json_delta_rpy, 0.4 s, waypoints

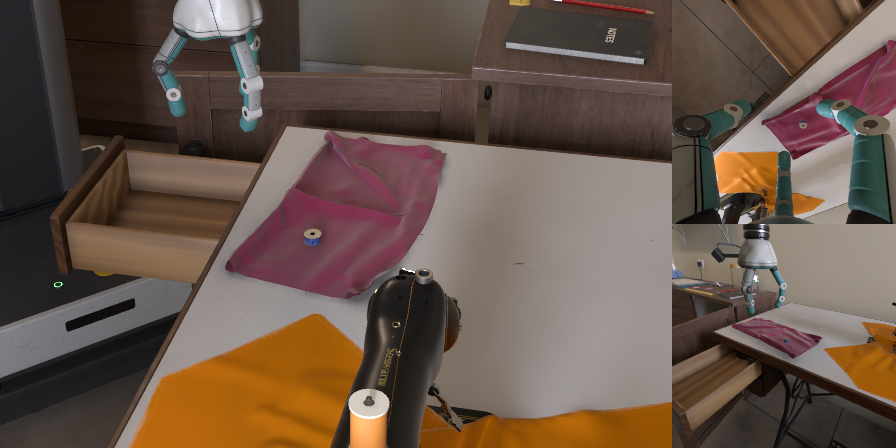R 901 -17 918, 1 0 -100, 47 88 1, 84, tips 0 -51 147, 43 25 147, -43 25 147. Camera 1883 -502 1458, -71 46 -54, 54 84 0

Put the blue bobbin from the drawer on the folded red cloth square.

{"arm": {"position": {"x": -49.9, "y": -25.6, "z": 0.0}, "rotation": {"roll": -0.1, "pitch": 0.1, "yaw": 0.0}, "grip": 0.84, "thumb": {"thumb_x": 0.0, "thumb_y": -18.1, "thumb_z": 0.1}, "index": {"index_x": 16.1, "index_y": 9.6, "index_z": 0.1}, "middle": {"middle_x": -16.1, "middle_y": 9.6, "middle_z": 0.1}}}
